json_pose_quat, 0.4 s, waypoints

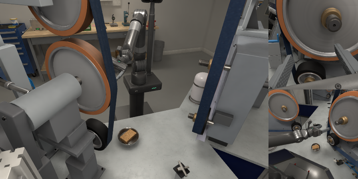R 586 -353 526, 77 -63 -11, -55 -75 37, 86. Camera 1357 -453 938, -80 25 -55, 29 96 1
{"arm": {"position": [0.586, -0.353, 0.526], "rotation": [0.336, 0.737, -0.113, 0.575], "gripper": 0.086}}

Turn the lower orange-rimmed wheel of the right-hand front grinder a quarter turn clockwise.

{"arm": {"position": [0.560, -0.398, 0.559], "rotation": [0.443, 0.706, -0.044, 0.551]}}
